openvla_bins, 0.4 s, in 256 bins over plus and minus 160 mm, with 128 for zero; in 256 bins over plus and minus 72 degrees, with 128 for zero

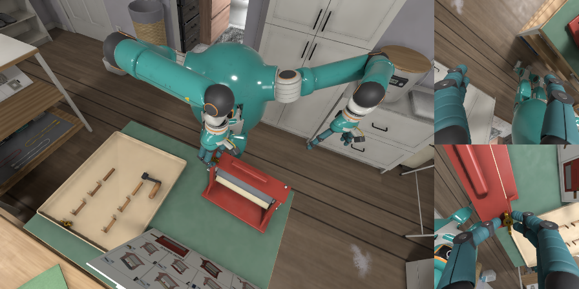R -9 40 643, -5 58 81, -71 55 -44, 18, tips 0 -18 145, 12 16 147, -12 18 147. L 415 -4 769, -5 58 81, -97 15 -17, 126, tips 0 75 145, 12 -74 147, -12 -74 147. Base. Camera 782, 5 -58 -81

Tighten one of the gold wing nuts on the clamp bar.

128 128 128 128 128 128 105 128 121 128 128 135 128 128 134 128 128 128 128 128 128 128 255 128 128 128 128 128 128 128 128 128 128 128 128
